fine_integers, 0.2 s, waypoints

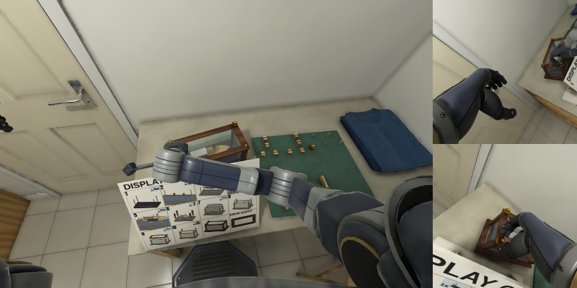R 425 88 985, 0 0 -100, 100 5 0, 24, tips 14 27 124, 23 66 125, 7 66 126, -10 41 64, -22 39 58. L 377 414 1259, 18 -11 -98, -85 49 -21, 66, tips 15 -6 125, 21 -87 125, 4 -87 125, -12 -88 122, -27 -89 109. Base. Head -9 56. Camera 103 -6 1576, 54 -8 -83, -15 -99 0
42484,8848,98507,-21696,-22702,67,2427,1417,2709,12427,2334,6623,12517,675,6649,12555,-967,4083,6430,-2182,3930,5846,37732,41371,125877,-15131,26205,-2795,6587,1517,-645,12477,2147,-8720,12542,412,-8743,12537,-1244,-8771,12158,-2714,-8871,10934,0,0,0,-1485,9859

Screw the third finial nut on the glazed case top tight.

42390,8670,98573,-16196,-26907,20,2472,1458,2673,12475,2334,6622,12504,664,6596,12566,-968,4087,6544,-2165,3936,5851,37713,41229,125911,-15128,26208,-2772,6587,1524,-641,12477,2149,-8703,12543,411,-8769,12535,-1214,-8812,12159,-2747,-8970,10903,4,3,0,-1484,9856
